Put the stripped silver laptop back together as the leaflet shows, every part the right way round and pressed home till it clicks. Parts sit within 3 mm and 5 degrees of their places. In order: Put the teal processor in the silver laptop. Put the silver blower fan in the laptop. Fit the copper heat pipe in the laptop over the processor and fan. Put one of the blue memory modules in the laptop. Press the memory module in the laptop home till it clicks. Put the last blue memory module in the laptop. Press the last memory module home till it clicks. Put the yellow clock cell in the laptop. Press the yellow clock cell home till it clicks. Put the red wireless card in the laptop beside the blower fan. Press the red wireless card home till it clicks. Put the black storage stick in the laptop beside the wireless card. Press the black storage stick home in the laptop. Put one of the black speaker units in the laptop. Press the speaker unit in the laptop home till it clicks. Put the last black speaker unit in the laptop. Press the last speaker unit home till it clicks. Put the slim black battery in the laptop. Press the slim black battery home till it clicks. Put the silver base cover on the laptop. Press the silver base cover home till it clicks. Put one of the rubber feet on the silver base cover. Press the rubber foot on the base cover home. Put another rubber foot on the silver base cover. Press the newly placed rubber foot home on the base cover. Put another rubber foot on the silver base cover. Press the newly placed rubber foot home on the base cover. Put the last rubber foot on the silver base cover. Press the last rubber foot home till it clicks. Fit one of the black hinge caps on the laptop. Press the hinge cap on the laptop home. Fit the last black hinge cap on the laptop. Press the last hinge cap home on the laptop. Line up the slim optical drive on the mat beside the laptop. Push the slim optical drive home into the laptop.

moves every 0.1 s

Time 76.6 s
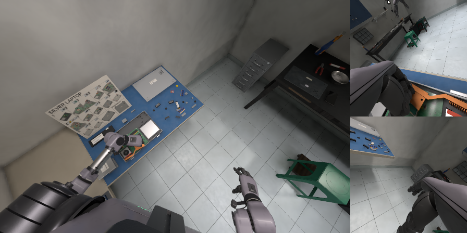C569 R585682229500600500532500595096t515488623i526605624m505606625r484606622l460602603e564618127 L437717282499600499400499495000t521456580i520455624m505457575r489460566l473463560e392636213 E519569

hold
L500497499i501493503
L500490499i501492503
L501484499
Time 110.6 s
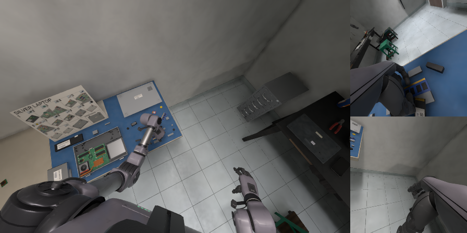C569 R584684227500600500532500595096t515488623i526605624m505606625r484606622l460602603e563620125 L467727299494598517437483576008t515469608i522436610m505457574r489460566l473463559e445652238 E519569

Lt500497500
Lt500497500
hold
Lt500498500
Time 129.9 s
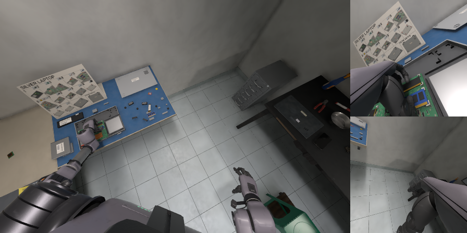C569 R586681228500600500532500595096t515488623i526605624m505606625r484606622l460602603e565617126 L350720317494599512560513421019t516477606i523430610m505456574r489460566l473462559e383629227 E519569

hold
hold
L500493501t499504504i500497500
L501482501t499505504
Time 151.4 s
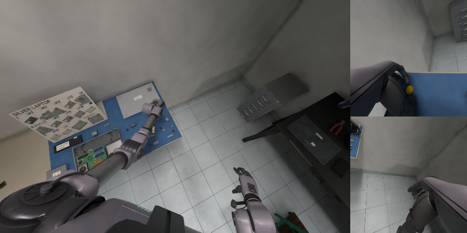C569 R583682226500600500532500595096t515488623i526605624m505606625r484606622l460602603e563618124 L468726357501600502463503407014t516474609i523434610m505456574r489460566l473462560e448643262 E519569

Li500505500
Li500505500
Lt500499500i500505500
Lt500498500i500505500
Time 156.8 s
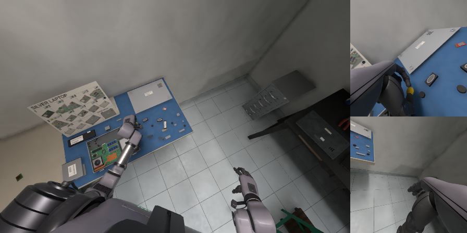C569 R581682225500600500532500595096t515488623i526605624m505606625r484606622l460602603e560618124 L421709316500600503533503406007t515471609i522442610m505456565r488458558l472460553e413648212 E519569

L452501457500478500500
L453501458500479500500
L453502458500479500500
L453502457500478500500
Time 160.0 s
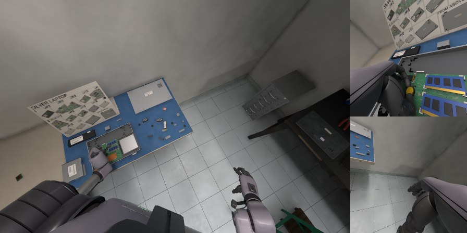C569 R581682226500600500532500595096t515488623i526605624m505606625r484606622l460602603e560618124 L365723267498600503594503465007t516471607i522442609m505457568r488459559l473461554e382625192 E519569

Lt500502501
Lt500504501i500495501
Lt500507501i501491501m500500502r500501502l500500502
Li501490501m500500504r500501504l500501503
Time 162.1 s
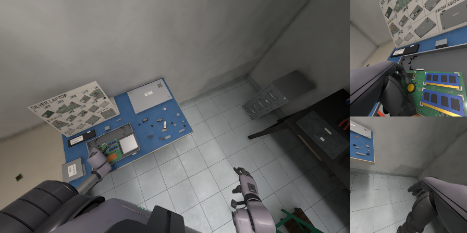C569 R581682226500600500532500595096t515488623i526605624m505606625r484606622l460602603e560618124 L369720264504600498594495465012t515473609i523434610m505457575r489460566l473462559e380623191 E519569

L506504497
L502505499
L500506500
L500506500
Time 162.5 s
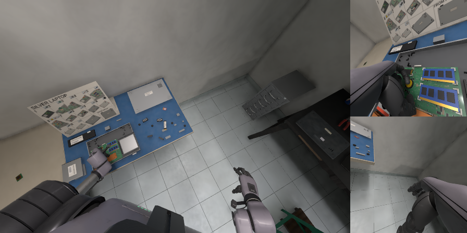C569 R581682226500600500532500595096t515488623i526605624m505606625r484606622l460602603e560618124 L370722264508600495593491465012t515473609i523434609m505457575r489460566l473462559e380623192 E519569

L501505499
hold
L502504499499500499500
Li500498503
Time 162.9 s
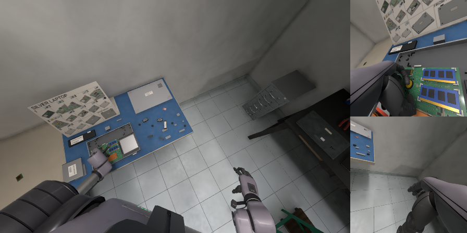C569 R581683226500600500532500595096t515488623i526605624m505606625r484606622l460602603e560618124 L370722264508600495593491465012t515473609i523435608m505457575r489460566l473462559e380623192 E519569

hold
L502502499t500502500i500496504
L502492499t500504500i501492504
L502481500499501500500i501492504
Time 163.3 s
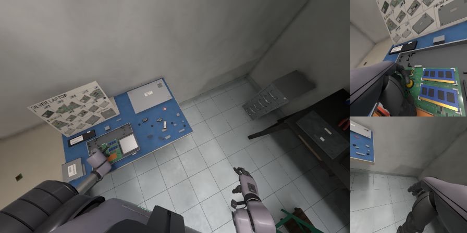C569 R581682226500600500532500595096t515488623i526605624m505606625r484606622l460602603e560618124 L370721264508600495593491466015t515475609i523432611m505457575r489460566l473462559e379622192 E519569

L506473505500503500500i500496501
L513472512500505500500i500501498
L527481523501509500500
L538491533502513500500i500502499
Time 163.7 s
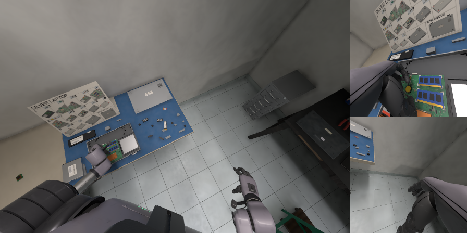C569 R581682225500600500532500595096t515488623i526605624m505606625r484606622l460602603e560618124 L378710270507600495590491457019t515477609i523430610m505457575r489460566l473462559e376619192 E519569

L547498540502515500500
L549499543502517500500i500501500
L548500543502517500500
L548500543502517500500
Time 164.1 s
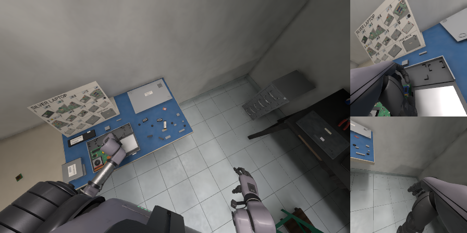C569 R581682225500600500532500595096t515488623i526605624m505606625r484606622l460602603e560618124 L397710288506600496577493436018t515477609i523431610m505457575r489460566l473462559e393635196 E519569

L550501544502517500500
L549500543503517501500
L549500543503517501500
L549500543502517500500
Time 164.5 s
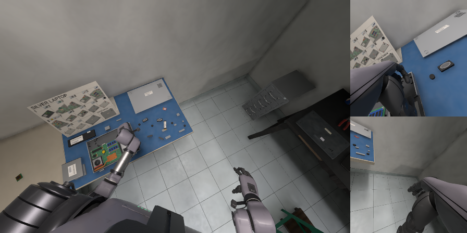C569 R581682225500600500532500595096t515488623i526605624m505606625r484606622l460602603e559618124 L418710306504600498559496420018t515477609i523431610m505457575r489460566l473462559e413647206 E519569

L549500543502517500500
L549500543502518501500
L549501543502517501500
L548500542502517500500
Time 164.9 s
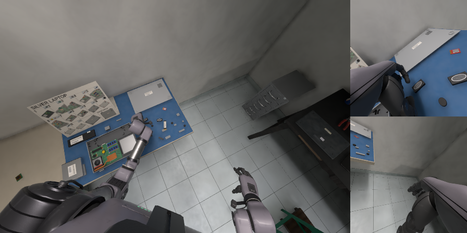C569 R581682225500600500532500595096t515488623i526605624m505606625r484606622l460602603e559618124 L438711323502600499538498407018t515477609i523431610m505457575r489460566l473462559e430652219 E519569

L549500543502517500500
L549500543502517501500
L550500544502517501500
L548500543501517501500
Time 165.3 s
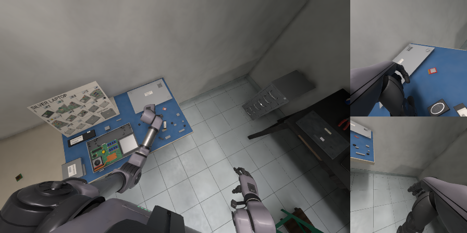C569 R581682225500600500532500595096t515488623i526605624m505606625r484606622l460602603e559618124 L458711341501600501514501401018t515477609i523431610m505457575r489460566l473462559e444651236 E519569

L546501541501516501500
L541504536501514500500
L528511524501510500500
L516517513501506500500
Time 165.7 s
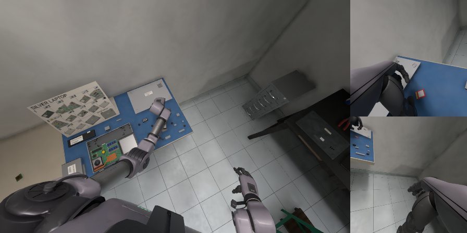C569 R581682226500600500532500595096t515488623i526605624m505606625r484606622l460602603e559618124 L473713355500600502496502400018t515477609i523431610m505457575r489460566l473462559e453645252 E519569

L505515504
hold
L499501500
hold
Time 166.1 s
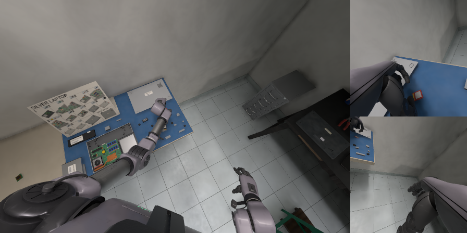C569 R581682226500600500532500595096t515488623i526605624m505606625r484606622l460602603e560618124 L474716355500600502495502400018t515477609i523431610m505457575r489460566l473462559e454644255 E519569

L500502500
L499511500
L498520500
L499522500
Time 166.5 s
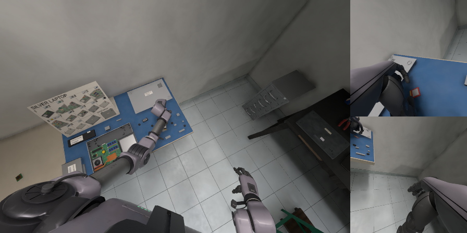C569 R581682225500600500532500595096t515488623i526605624m505606625r484606622l460602603e560618124 L474720355500600502495502400018t515477609i523431610m505457575r489460566l473462559e454644257 E519569

L500518500
L500514500
L500510500
hold
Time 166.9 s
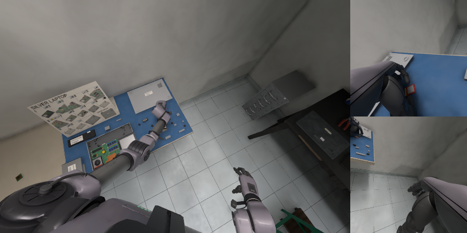C569 R581682226500600500532500595096t515488623i526605624m505606625r484606622l460602603e560618124 L474727355500600502495502400019t515477608i523431610m505457575r489460566l473462559e454642261 E519569

hold
hold
Lt501497500i500504500
Lt500495500i499505500
Li499505500
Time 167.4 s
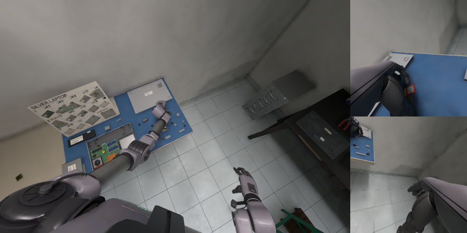C569 R581682226500600500532500595096t515488623i526605624m505606625r484606622l460602603e560618124 L474727355500600502495502400014t515475608i523435610m505457575r489460566l473462559e454642261 E519569

Li499505500
Li499505500
Lt500498500i499505500
Lt500497500i499505500
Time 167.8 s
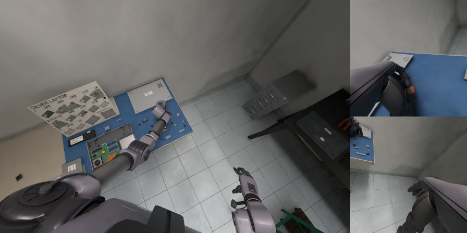C569 R581682226500600500532500595096t515488623i526605624m505606625r484606622l460602603e560618124 L474727355500600502495502400009t515472608i522441610m505457575r489460566l473462559e454642261 E519569

Lt500496500i499505499
Lt500499500i500502499
Lt501496498i500504497m500500497r500500498l500500498
L499500499r500500497
L499498500t501495499i500506498m500500497r500500497l500500497
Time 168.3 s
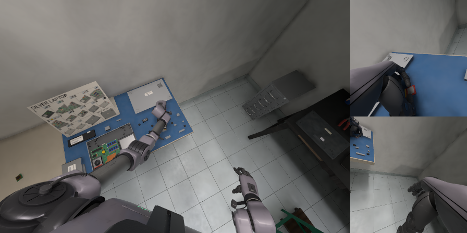C569 R581682226500600500532500595096t515488623i526605624m505606625r484606622l460602603e560618124 L474727355500600502495502400008t515472608i522441610m505457573r489460565l473462558e454642260 E519569

L500493500m500500497r500500497
L500488501m500500497r500500497l500500498
L501485500
L500482500t500494498i500505497m500500497r500500497l500500498
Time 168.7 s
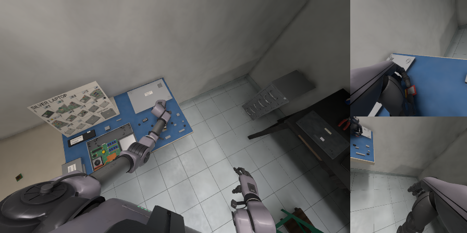C569 R581682225500600500532500595096t515488623i526605624m505606625r484606622l460602603e560618124 L474722355500600502495502400008t516473609i522442611m505457569r489460561l473462555e454643258 E519569

L500484500
Lm500500497r500499498l500499498
hold
hold
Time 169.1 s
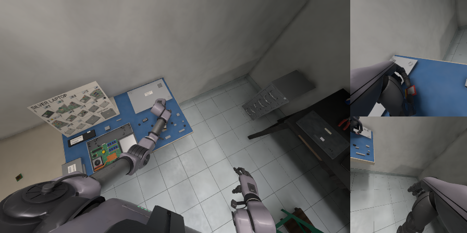C569 R581682226500600500532500595096t515488623i526605624m505606625r484606622l460602603e560618124 L474718355500600502495502400008t515473609i522442610m505457566r488459558l473461553e454644256 E519569

Lm500499499r500499499l500499499
hold
L501500501
hold
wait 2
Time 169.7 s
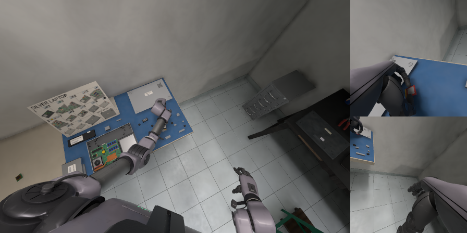C569 R581682226500600500532500595096t515488623i526605624m505606625r484606622l460602603e560618124 L474718356500600502495502400009t515473609i522442610m505456565r488458557l472460552e454644256 E519569

L497489499500501500500
L493479495500503500500
L482479486500510500500
L471487476500517500500
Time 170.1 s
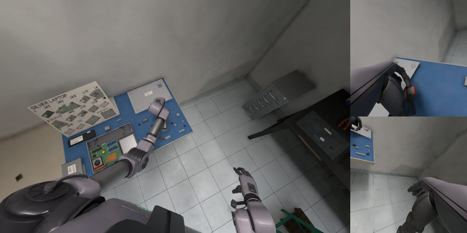C569 R581682226500600500532500595096t515488623i526605624m505606625r484606622l460602603e560618124 L471712353500600502489503401009t515473609i522442610m505456565r488458557l472460552e451646251 E519569

L459494468499523500500
L452498463499527501500
L449500461500529501500t501495499i500504499
L450500460500529500500
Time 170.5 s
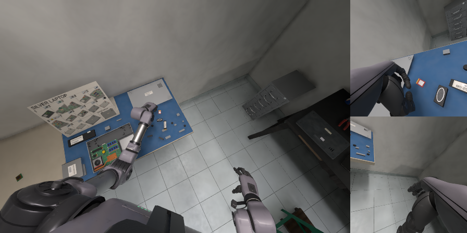C569 R581682226500600500532500595096t515488623i526605624m505606625r484606622l460602603e560618124 L455710341500600502460502408001t516467607i521446608m505456565r488458557l472460552e429651238 E519569

L449500459499530500500t500499501i500500502m500501510r500502509l501502507
L453500463499528500500t500497501i500503501
L471500478499517499500t500496501i500503501
Lt500495500
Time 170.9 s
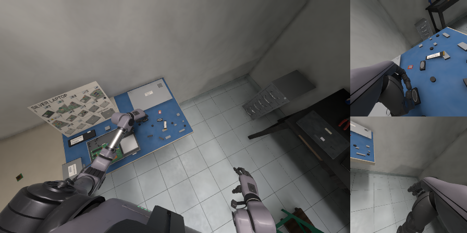C569 R581683225500600500532500595096t515488623i526605624m505606625r484606622l460602603e560618124 L435710325500600502427502432000t516463608i521450609m505457574r489460566l473462559e403646231 E519569

Lt500495500
L500501500t500495500
Lt500500499
Lt500498498i500503498m500500498r500500499l500500499
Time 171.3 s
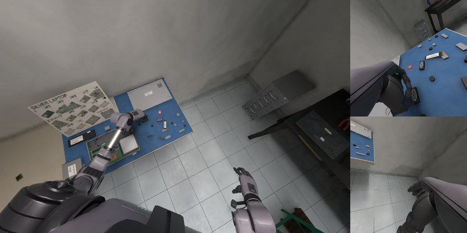C569 R581682225500600500532500595096t515488623i526605624m505606625r484606622l460602603e560618124 L436710325501600502427502432000t516460609i521449610m505457574r489460566l473462559e403645232 E519569

Lm500500497r500500497l500500498
L500496500t500498499i500501498
L500489500t500505501i501493500m500501500r500500499l500500499
L500487500t500513501i501484501m500500502r500500502l500500502
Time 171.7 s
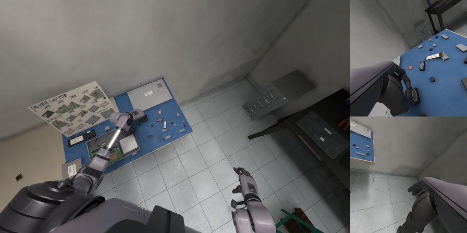C569 R581682226500600500532500595096t515488623i526605624m505606625r484606622l460602603e560618124 L436708325501600502427502432000t515461608i521448609m505457572r489460563l473462557e402645231 E519569

L500492500t500516502i502482501r500500503
hold
L500500500t500505499m500500501
hold
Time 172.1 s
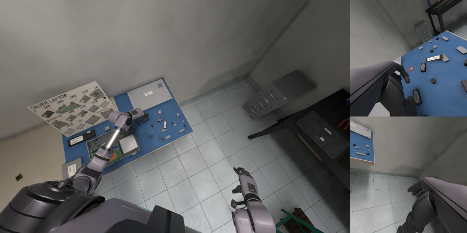C569 R581682226500600500532500595096t515488623i526605624m505606625r484606622l460602603e560618124 L436706325501600502427502432018t515476609i523431610m505457574r489460566l473462559e401645231 E519569

hold
hold
B500509500
B500523499
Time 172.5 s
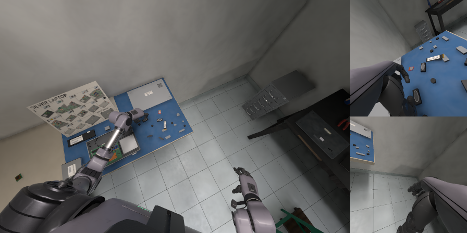C569 R582683228500600500533500595096t515488623i526605624m505606625r484606622l460602603e561619126 L437707327501600501426502432018t515477608i523430610m505457574r489460566l473462559e402645234 E519569

B500536499
B499541499
B499535500
B500519500
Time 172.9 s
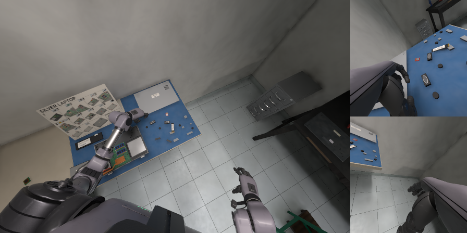C568 R583680226500600500534500594096t515488623i526605624m505606625r484606622l460602603e560616125 L440704329501600502425502433018t515477608i523430610m505457574r489460566l473462559e404642236 E519569

hold
hold
hold
hold
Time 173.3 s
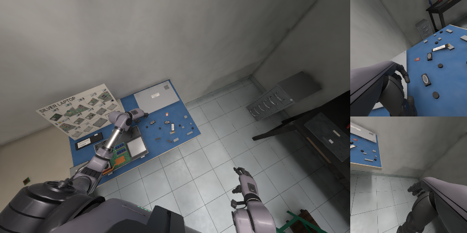C568 R584680226500600500534500594096t515488623i526605624m505606625r484606622l460602603e560616125 L440704328501600502425502433018t515477608i523430610m505457574r489460566l473462559e403642236 E519569

hold
hold
hold
hold
L512501505500504500500
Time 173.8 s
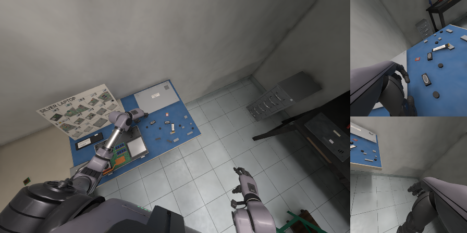C568 R583680226500600500534500594096t515488623i526605624m505606625r484606622l460602603e560616125 L440704329501600502425502433018t515477608i523430610m505457574r489460566l473462559e403642236 E519569

L527502511500508500500
L544503518500513500500
L553504522499517500500
L559504524499519500500
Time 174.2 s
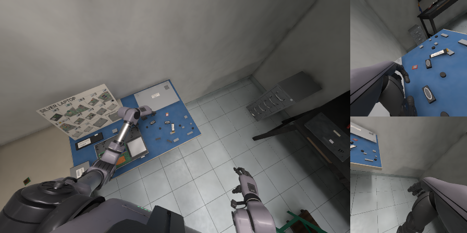C568 R583680226500600500534500594096t515488623i526605624m505606625r484606622l460602603e560616125 L453705333501600501417502444018t515477608i523430610m505457574r489460566l473462559e419646245 E519569

L560504525500519499500
L558506523500518499500
L553508522500516500500
L539513516500512500500
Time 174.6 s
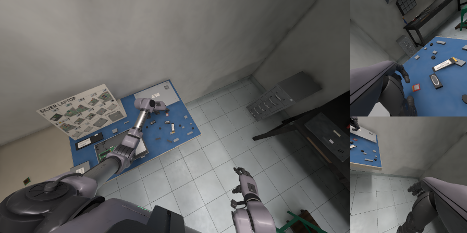C568 R584680226500600500534500594096t515488623i526605624m505606625r484606622l460602603e560616125 L480708344502600500404502470018t515477608i523430610m505457574r489460566l473462559e441643262 E519569

L522518509500507500500
L507515502500503500500
L502506500
hold
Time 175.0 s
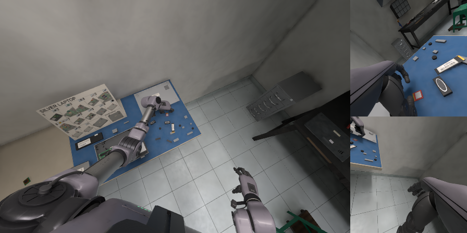C568 R583680226500600500534500594096t515488623i526605624m505606625r484606622l460602603e560616125 L486713346502600499403502477018t515477608i523430610m505457574r489460566l473462559e447639269 E519569

hold
hold
hold
L499511501500499500500
L499521501
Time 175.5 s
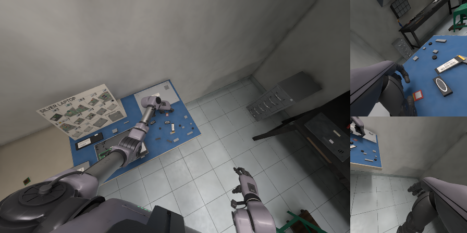C568 R583680226500600500534500594096t515488623i526605624m505606625r484606622l460602603e560616125 L486713346502600500403502477018t515477608i523430610m505457574r489460566l473462559e447639269 E519569

L500523501
L500519500501499500500
L500514500
L500510499
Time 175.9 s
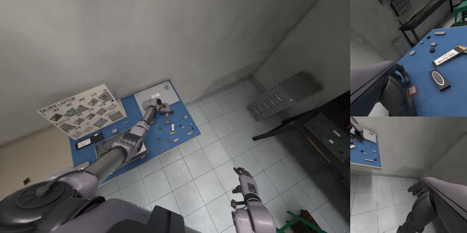C568 R583680226500600500534500594096t515488623i526605624m505606625r484606622l460602603e560616125 L485722346502600500403502475018t515477608i523430610m505457574r489460566l473462559e449636273 E519569

L501505501
hold
hold
hold
Lt500497501i500504500
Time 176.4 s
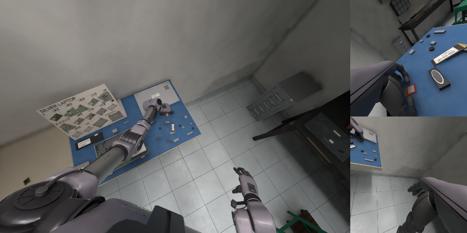C568 R583680226500600500534500594096t515488623i526605624m505606625r484606622l460602603e560616125 L486724346502600501403502475018t516477608i523430610m505457574r489460566l473462559e449635275 E519569

Lt500495501i500505500
Li500505500
L500501499t500497500i500505500
Li500505500
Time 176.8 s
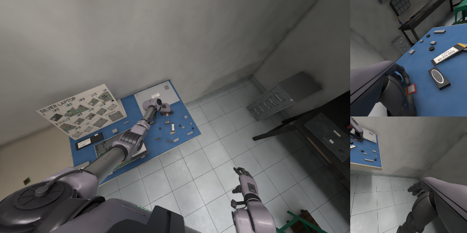C568 R583680226500600500534500594096t515488623i526605624m505606625r484606622l460602603e560616125 L485724346502600501403502475011t516473608i522437610m505457574r489460566l473462559e449635274 E519569

Lt500498500i500505500
Lt500497500i500505500
Lt500496500i500505500
Lt500499500i500501499
Lt500497498i500503497m500500498r500500498l500500499
